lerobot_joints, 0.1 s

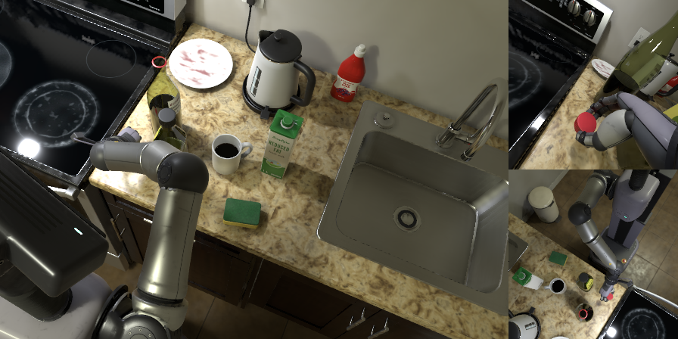R joints 118 -6 51 97 -116 -48 140, 491 170 988, 8 34 -94, 98 -21 0, 28, tips 13 18 104, 20 59 105, 5 58 105, -8 35 48. Torso joints 845. Camera -13 -303 2091, 47 10 -88, 38 -92 9
{"j1.pos": 117.5, "j2.pos": -6.4, "j3.pos": 50.7, "j4.pos": 97.0, "j5.pos": -116.2, "j6.pos": -48.4, "j7.pos": 139.8, "grip.pos": 35, "thumb_x.pos": 12.8, "thumb_y.pos": 17.8, "thumb_z.pos": 104.4, "index_x.pos": 19.6, "index_y.pos": 59.2, "index_z.pos": 105.3, "middle_x.pos": 4.7, "middle_y.pos": 58.5, "middle_z.pos": 105.2, "ring_x.pos": -8.1, "ring_y.pos": 34.8, "ring_z.pos": 47.7, "t1.pos": 844.7}

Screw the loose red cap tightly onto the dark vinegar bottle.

{"j1.pos": 125.8, "j2.pos": -1.7, "j3.pos": 56.5, "j4.pos": 97.7, "j5.pos": -103.6, "j6.pos": -48.7, "j7.pos": 125.3, "grip.pos": 17, "thumb_x.pos": 13.7, "thumb_y.pos": 28.1, "thumb_z.pos": 102.3, "index_x.pos": 18.9, "index_y.pos": 53.1, "index_z.pos": 104.0, "middle_x.pos": 4.7, "middle_y.pos": 53.8, "middle_z.pos": 104.0, "ring_x.pos": -8.1, "ring_y.pos": 34.9, "ring_z.pos": 47.6, "t1.pos": 844.0}
